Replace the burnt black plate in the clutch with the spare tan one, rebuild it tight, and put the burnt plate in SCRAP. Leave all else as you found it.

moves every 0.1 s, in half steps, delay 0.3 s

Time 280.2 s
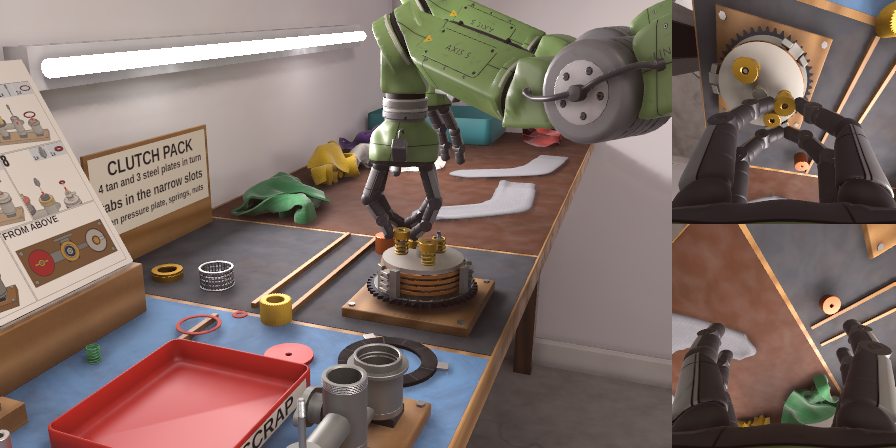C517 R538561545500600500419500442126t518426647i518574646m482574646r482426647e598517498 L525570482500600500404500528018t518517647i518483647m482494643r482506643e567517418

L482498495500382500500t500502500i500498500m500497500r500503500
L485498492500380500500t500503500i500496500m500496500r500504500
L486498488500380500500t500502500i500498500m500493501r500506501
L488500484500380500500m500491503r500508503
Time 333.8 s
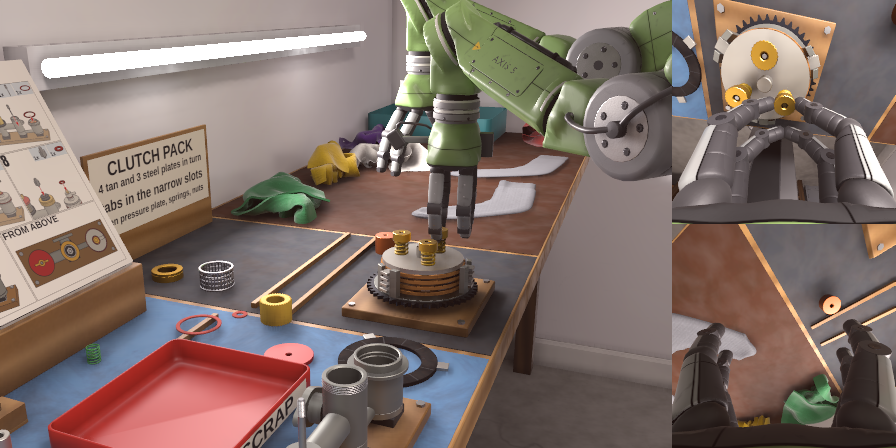C517 R538561545500600500419500442126t518426647i518574646m482574646r482426647e597517498 L541570477500600500534500594018t519517647i518483646m482495642r482506642e575525410

L500500516500382502500t500502500i500497500m500497500r500503500
L498500516500382500500t500503500m500497500r500503500
L494498515500382500500t500501500m500492502r500508502
L490498511500382500500m500490503r500509503
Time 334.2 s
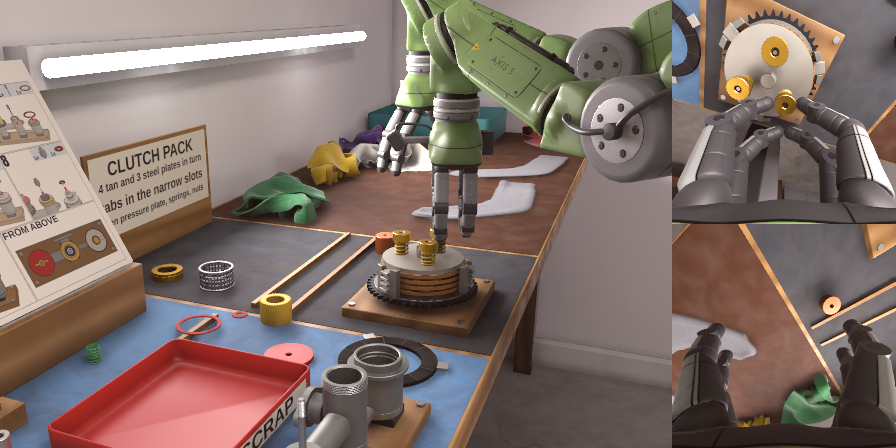C517 R539561545500600500419500442126t518426647i518574646m482574646r482426647e597517498 L541570478500600500499500600024t519521647i518481647m482493643r482508643e574524411

L487498508500382502500m500491503r500509503
L485500506502382502500m500494502
L484498502502382500500t500499500i500501500m500498501r500502501
L484498498500382500500t500495500i500505500m500504501r500496501
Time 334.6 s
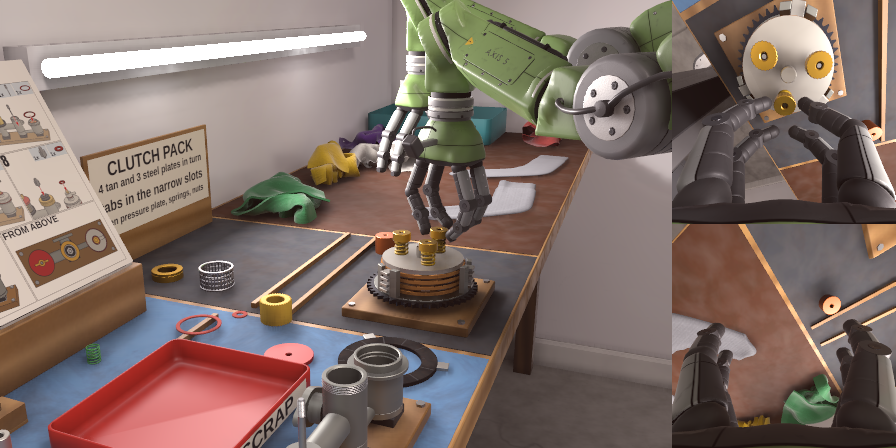C517 R538561545500600500419500442126t518426647i518574646m482574646r482426647e597517498 L539570482501600499425501566028t519522647i518478647m482485644r482515645e573520414

L485498494500384500500
L489500494500408500500t500495500i500505500m500505500r500495500
L493500495500448500500t500496499i500506498m500505498r500495498
L502498498500508500500t500490496i500514494m500512494r500487494
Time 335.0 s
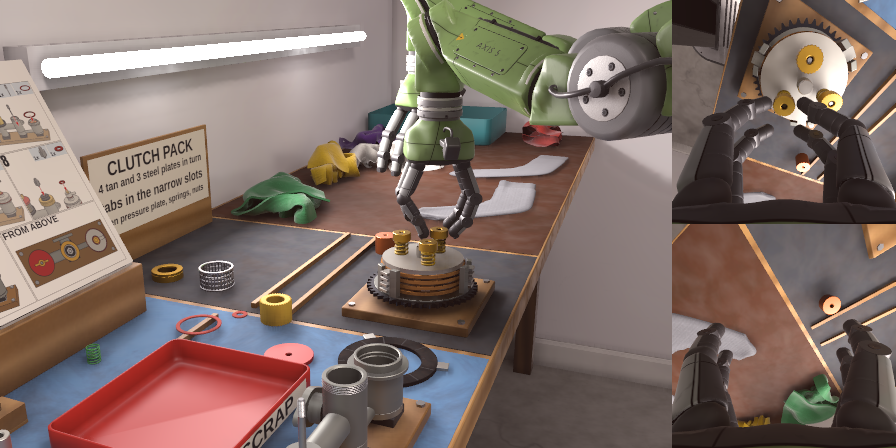C517 R539561545500600500419500442126t518426647i518574646m482574646r482426647e597517498 L536570483500600500401500487025t519520647i518480647m482481647r482519647e572515415

L512498502502568500500t500485493i500523490m500519491r500481491
L518498503502606500500t500485493i500523489m500517492r500483492
L520498501500618500500t500483493i500524489m500513494
L519498497500618502500i500523490m500512495
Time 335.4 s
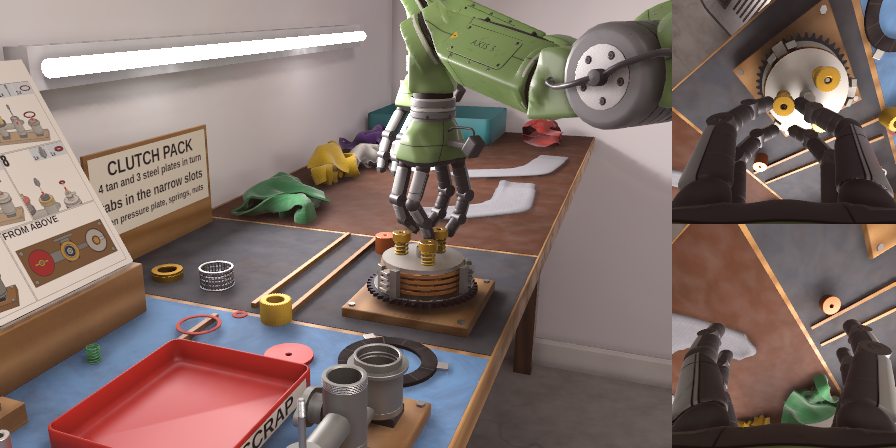C517 R538561545500600500419500442126t518426647i518574646m482574646r482426647e597517498 L534570482501600500413500451019t519517647i518482647m482489645r482511645e571514415

L519498493500618500500
L518498488500618500500
L514498486500618500500
L512498484500616500500
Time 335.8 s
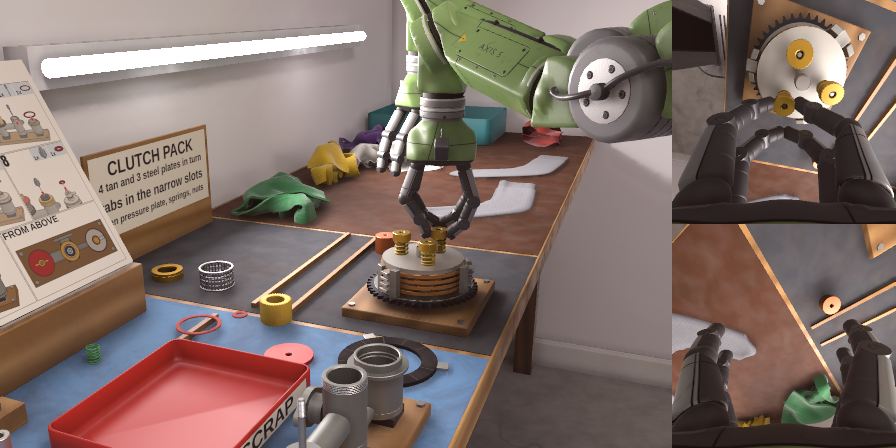C517 R538561545500600500419500442126t518426647i518574646m482574646r482426647e597517498 L537571483500600500404500528017t519517646i518483646m482495642r482506642e573517415

L509498481500618500500
L505498479500618500500
L501498478500616500500t499484494i500522491
L501498482500592500500t500492497i500511496m500505497r500494497
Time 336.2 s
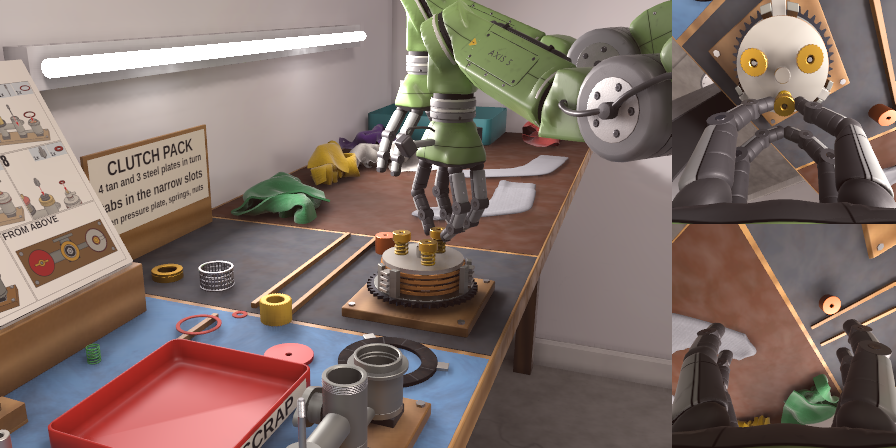C517 R538561545500600500419500442126t518426647i518574646m482574646r482426647e597517498 L540571481500600500457500590017t519517646i518483646m482495643r482506642e574521412

L500498488500554500500t500499500i500499500m500500501r500500501
L501498494498522500500t500501500i500499500m500499500r500501500
Lt500501500i500498500m500499500r500502500
Lt500501499i500498499m500498499r500502499
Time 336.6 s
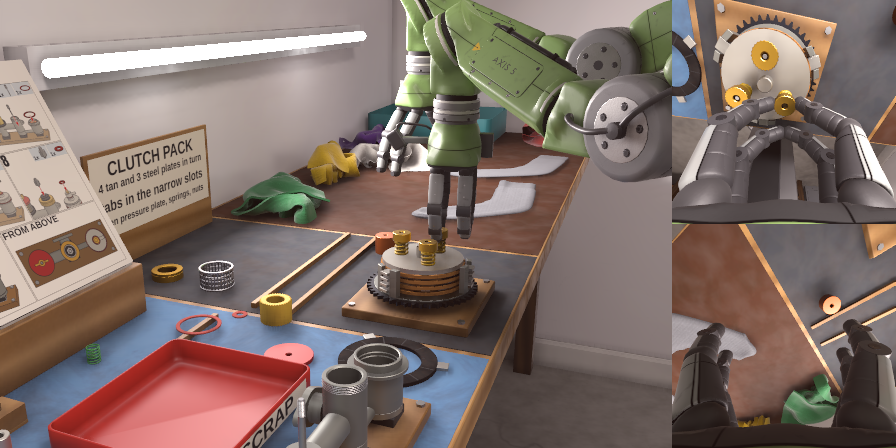C517 R538561545500600500419500442126t518426647i518574646m482574646r482426647e597517498 L540570477500600500533500594018t519517647i518483646m482495643r482506642e575525410

Lt500503500i500497500m500497500r500503500
Lt500503499i500497500m500497500r500503500
L502500500502486500500t500502500i500499500m500494501r500506501
L503500507502444500500t499500500i500499500m500491502r500508502
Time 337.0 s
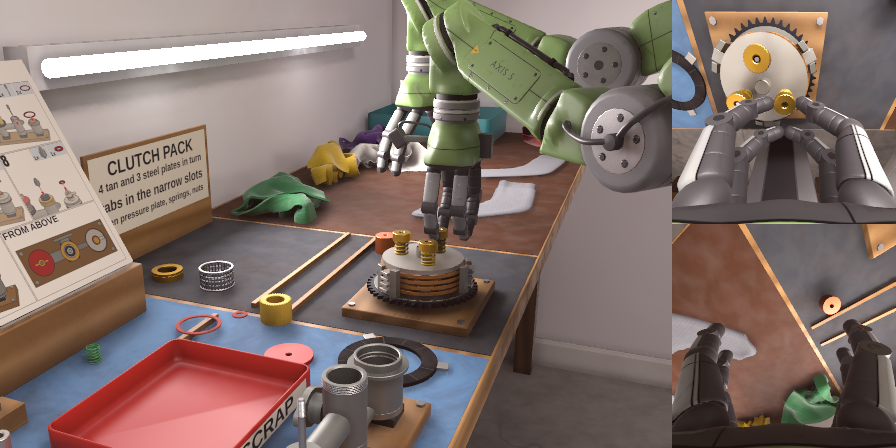C517 R539561545500600500419500442126t518426647i518574646m482574646r482426647e597517498 L540570477500600499543500590023t519520647i518481646m482493643r482508643e575527411

L504498513500404500500m500490503r500508503e499490510
L502498516500386500500r500507502e496488514
L498498516500382500500m500495501e494484513
L496500514500382500500m500497501r500503501
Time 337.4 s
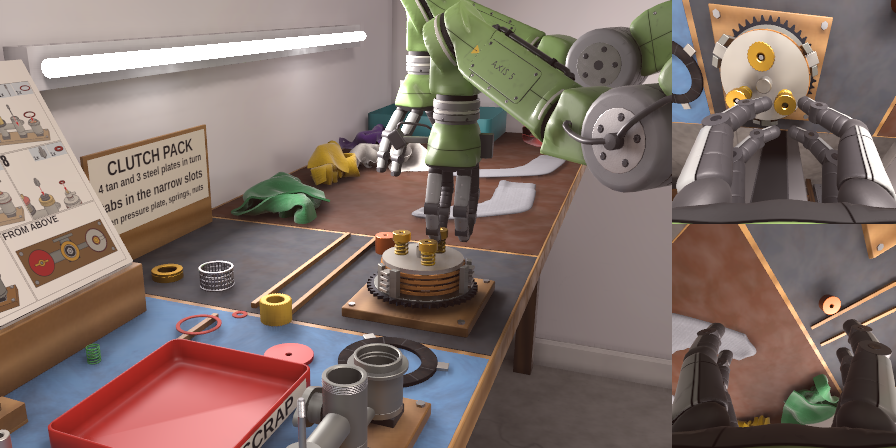C517 R538561545500600500419500442126t518426647i518574646m482574646r482426647e597517498 L541571477500600500527500596027t519522647i518479646m482487644r482514644e575527411

L492498513500382500500
L488498510500382500500
L485498508500382502500
L485498504500384502500
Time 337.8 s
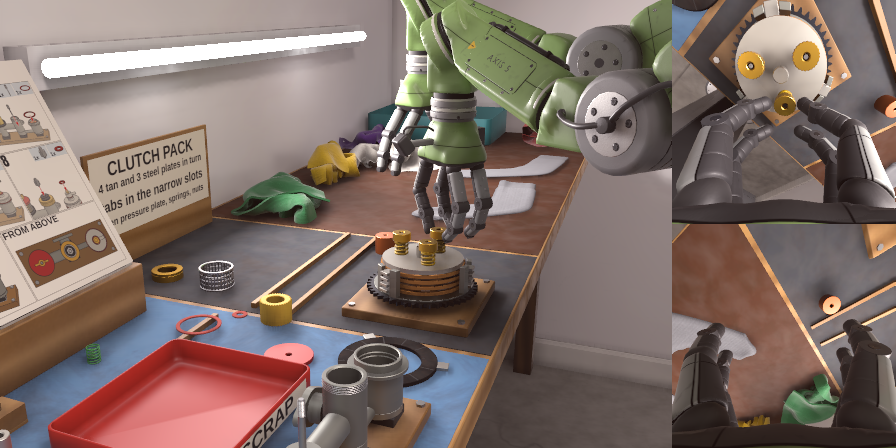C517 R538561545500600500419500442126t518426647i518574646m482574646r482426647e598516498 L540570481500600500447500585027t519522647i518478646m482479646r482521646e574523413

L484498500502384500500t500496500i500503500m500504500r500496500
L482498495502382500500t500495500i500504500m500505500r500495500
L487500492500394500500t500495500i500504500m500505500
L493500493500430500500t500496500i500504500m500505500r500495500
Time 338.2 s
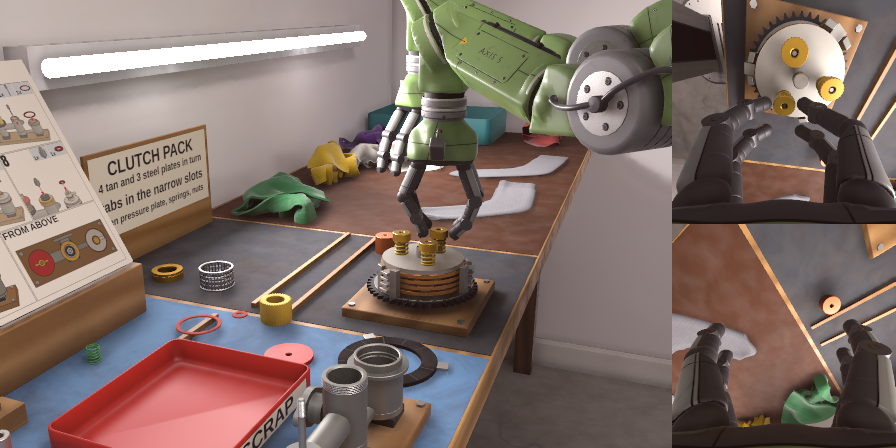C517 R538561545500600500419500442126t518426647i518574646m482574646r482426647e598516498 L537570483500600499400500506027t519521647i518478646m482478647r482522646e572518416

L499498496500480500500t500496498i500505498m500505498r500495498
L508498501500546500500t500489496i500514495m500513495r500487495
L516498504500594500500t500484493i500522491m500519491r500481491
L520498501500616500500i500523490m500517492
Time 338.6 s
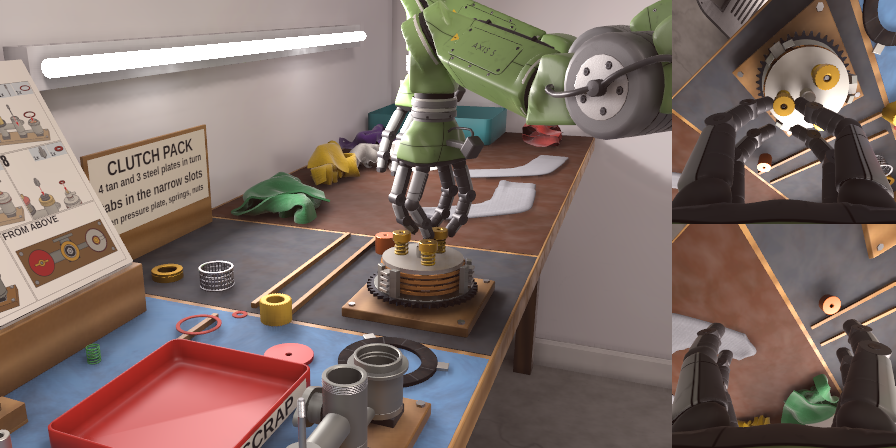C517 R538561545500600500419500442126t518426647i518574646m482574646r482426647e598516498 L534570482500600500414500448021t518518647i518481647m482483647r482517646e571516415

L521498497500618500500t500483493i500523490m500512494r500488495e507524497
L519498493500618500500
L518498490500618500500t500482493
L516498486500618500500
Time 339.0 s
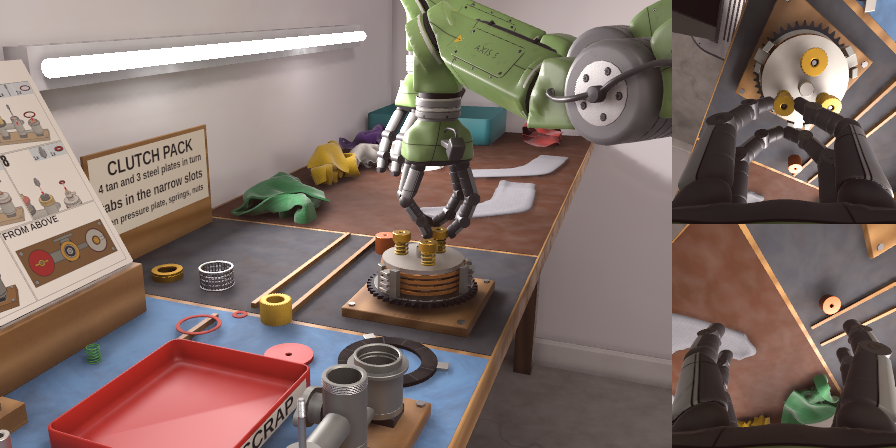C517 R538561545500600500419500442126t518426647i518574646m482574646r482426647e598516498 L536570483500600500400500498018t519516646i518483646m482494642r482506642e572518415

L514498484500618500500
L511498481500618500500t500484494i500520492m500510496r500491496
L507498479500618500500t500485494i500519493m500508497r500492497
L503500478500616500500t499486494i500517493m500507497r500493497
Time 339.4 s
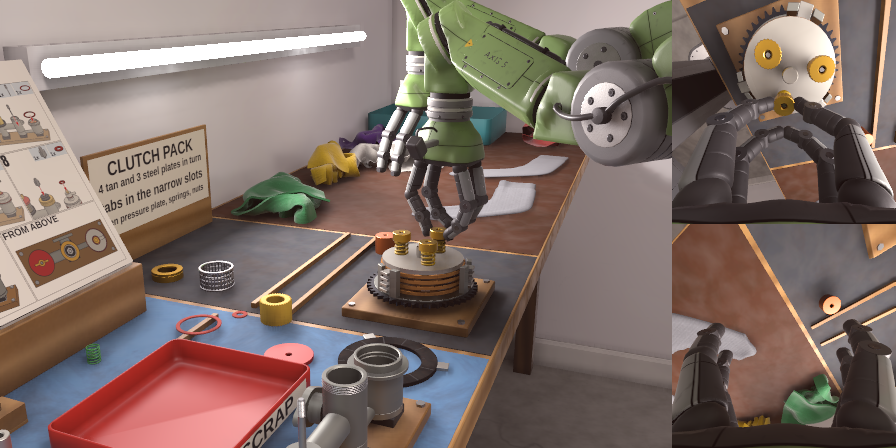C517 R538561545500600500419500442126t518426647i518574646m482574646r482426647e598517498 L539570482500600500433500574017t519516647i518483646m482494642r482505643e573522414

L501500480500606500500t499491497i500512496m500505498r500495498
L500498486498570500500t500498499i500503499m500501499r500499499
L501498494498518500500t500501500i500499500m500499500r500501500
L503500505500454500500t500501500i500499500m500499500r500501500
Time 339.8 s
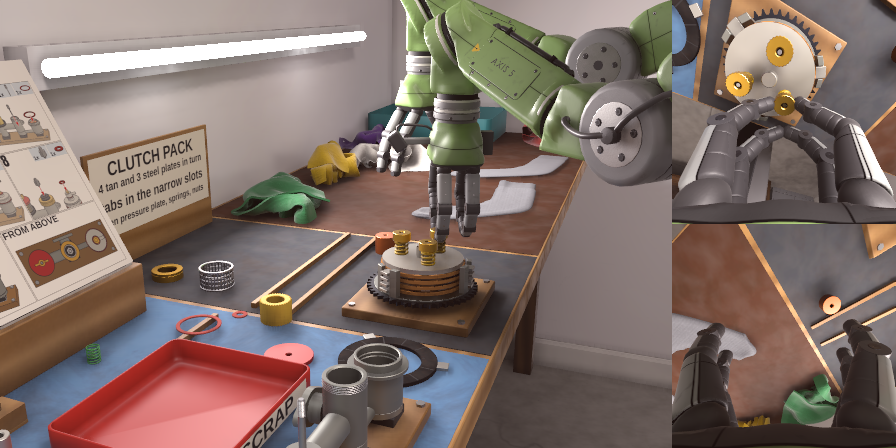C517 R538561545500600500419500442126t518426647i518574646m482574646r482426647e597517498 L541570478500600500511500599018t519517647i518483646m482494643r482506643e575526411

L505500511500406500500t500501500i500498500m500498500r500502500e497490510
L502500514500386500500t500502500i500498500m500498500r500502500
L496498516500382500500t500504499i500495499m500492501r500508501
L494500515500382500500t500503499i500496500m500490502r500510502
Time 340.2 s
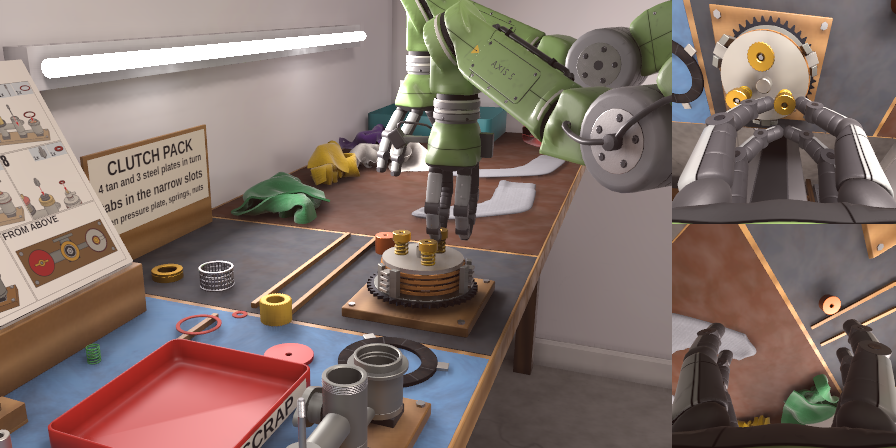C517 R538561545500600500419500442126t518426647i518574646m482574646r482426647e597517498 L541570477500600500527500596022t519519647i518481647m482492643r482507643e575527411

L490498513500382500500t500501499i500499500m500490502r500510502
L488498510500382500500m500493502r500507502
L487498506502382500500
L485498504502382502500r500503501
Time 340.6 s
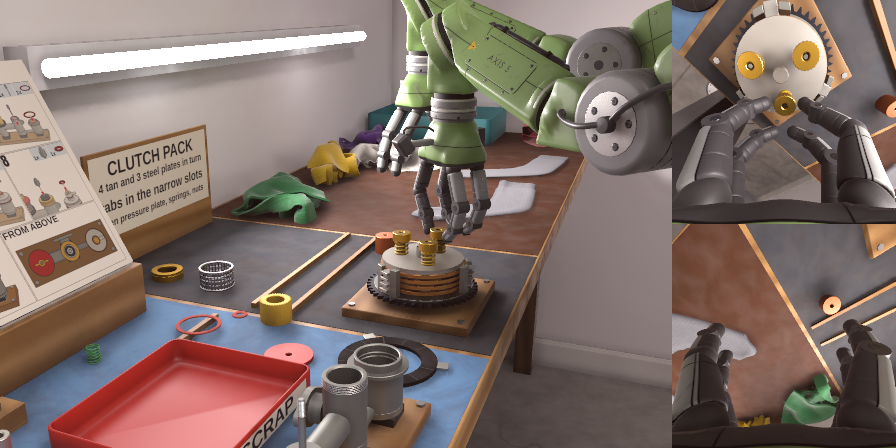C517 R538561545500600500419500442126t518426647i518574646m482574646r482426647e597517498 L540571481500600499447501585030t519523647i518477646m482486644r482514644e574523414

L484500500500382502500t500497500i500503500m500502501r500498501
L482498495500382500500t500496500i500505500m500504500r500496500
L485498494500394500500t500496500m500505500
L493498495500430500500t500496500i500505500m500505500r500495500
